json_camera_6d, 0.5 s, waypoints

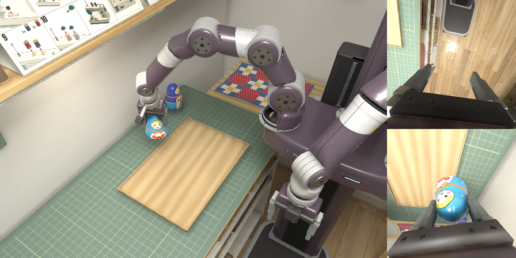R -145 -32 1264, 5 52 85, -98 -13 14, 69. L 253 247 857, 0 72 70, 84 38 -39, 94. Base. Camera 1071, 0 -72 -69
{"right": {"position": [-0.145, -0.032, 1.264], "rotation": [-0.184, 0.844, -0.504, -0.982, -0.134, 0.135], "gripper": 0.069}, "left": {"position": [0.253, 0.247, 0.857], "rotation": [0.545, -0.583, 0.603, 0.838, 0.379, -0.392], "gripper": 0.094}, "base": [0.000, 0.000, 0.000]}

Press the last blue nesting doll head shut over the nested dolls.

{"right": {"position": [-0.121, -0.165, 1.387], "rotation": [0.395, 0.803, -0.446, -0.912, 0.285, -0.296], "gripper": 0.059}, "left": {"position": [0.253, 0.247, 0.858], "rotation": [0.545, -0.582, 0.603, 0.838, 0.379, -0.392], "gripper": 0.094}, "base": [0.000, 0.000, 0.000]}
